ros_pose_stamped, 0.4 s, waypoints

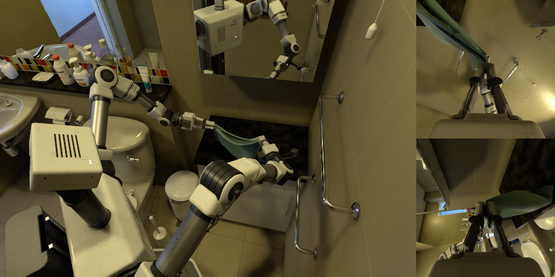R 714 82 1055, 36 90 -26, -4 -26 -96, 5. L 588 295 1042, 75 -65 -12, 36 24 90, 4. Camera 210 -459 1866, 29 61 -73, 86 -50 -8
right_pose: {position: {x: 0.7141, y: 0.0822, z: 1.0548}, orientation: {x: -0.784, y: 0.127, z: -0.132, w: 0.593}}
right_gripper: {position: 0.0047}
left_pose: {position: {x: 0.5882, y: 0.2945, z: 1.0423}, orientation: {x: 0.601, y: 0.448, z: 0.141, w: 0.647}}
left_gripper: {position: 0.0038}

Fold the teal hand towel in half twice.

right_pose: {position: {x: 0.7070, y: 0.0778, z: 1.0839}, orientation: {x: -0.769, y: 0.164, z: -0.081, w: 0.612}}
right_gripper: {position: 0.0044}
left_pose: {position: {x: 0.5801, y: 0.2965, z: 1.0903}, orientation: {x: 0.618, y: 0.434, z: 0.112, w: 0.646}}
left_gripper: {position: 0.0005}
